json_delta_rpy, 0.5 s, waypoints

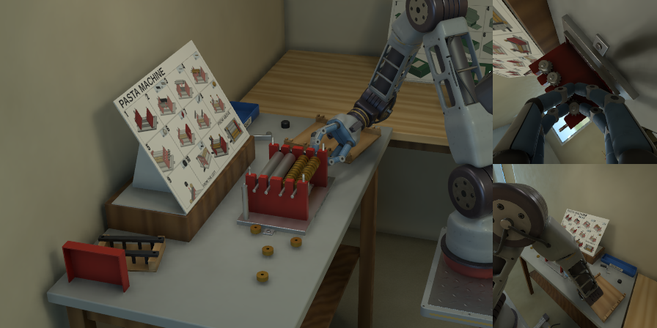R 738 -74 75, 42 86 -29, -58 1 -82, 0, tips 18 -5 145, 18 6 145, -18 14 146, -18 -16 146. Base. Camera 256 1614 976, 33 -82 -46, -94 -35 -5

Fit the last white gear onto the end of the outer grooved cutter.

{"arm": {"position": {"x": -0.5, "y": -0.1, "z": -0.5}, "rotation": {"roll": -0.1, "pitch": 0.0, "yaw": 0.0}, "grip": 0.21, "thumb": {"thumb_x": 0.0, "thumb_y": -15.9, "thumb_z": 1.3}, "index": {"index_x": 0.0, "index_y": 15.1, "index_z": 1.5}, "middle": {"middle_x": 0.0, "middle_y": 8.2, "middle_z": 0.9}, "ring": {"ring_x": 0.0, "ring_y": -5.5, "ring_z": -0.1}}, "base": {"forward": 0.2, "left": 0.0, "turn_left": 0.0}}
